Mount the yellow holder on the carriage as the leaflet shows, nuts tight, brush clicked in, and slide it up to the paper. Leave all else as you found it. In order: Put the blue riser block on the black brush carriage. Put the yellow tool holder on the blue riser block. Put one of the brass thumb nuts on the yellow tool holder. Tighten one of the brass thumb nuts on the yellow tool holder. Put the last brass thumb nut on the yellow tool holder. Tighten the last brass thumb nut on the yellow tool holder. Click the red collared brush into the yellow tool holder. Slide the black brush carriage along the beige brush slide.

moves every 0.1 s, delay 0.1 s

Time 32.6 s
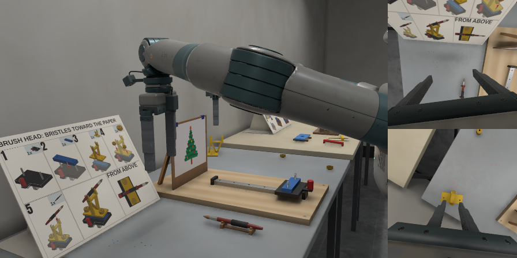C510 R526567658500600500490500400040e605510627 L479558465500600500530500595128e527504396

hold
hold
R501503498500501500500
R501507498
R501516498
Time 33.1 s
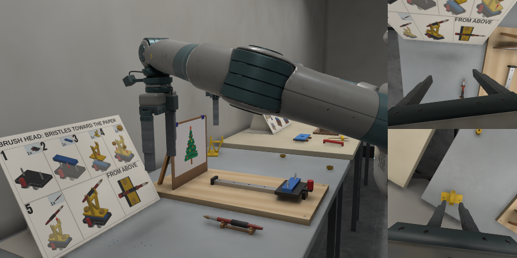C510 R526567658500600500490500400040e606510627 L479558465500600500530500595128e527504396

R501524499501501500500
R501534499
R501542499
R501543499500501501500
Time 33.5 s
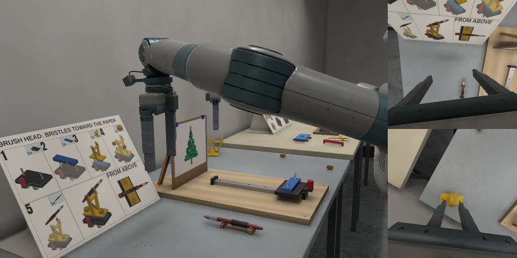C510 R526573658500600500489500401040e607513629 L479558465500600500530500595128e527504396

R501540499
R501531499
R501523499
R501513499
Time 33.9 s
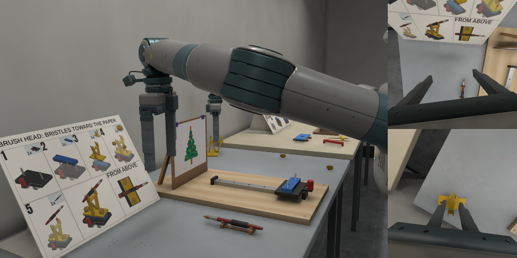C510 R526587658500600500488500401040e608519631 L479558466500600500530500595128e527504396

hold
hold
hold
R501499499500500500460
